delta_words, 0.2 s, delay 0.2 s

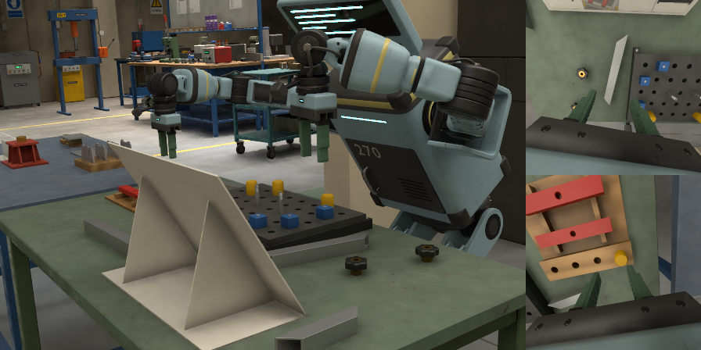R -302 350 1899, 1 100 0, -57 1 82, 46. L 91 244 1248, 0 100 0, -40 0 92, 60. Base. Camera 465, -1 22 98, 100 5 0

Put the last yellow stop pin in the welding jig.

R left 13 down 39 away 15 tipaway 0 L tipaway 0
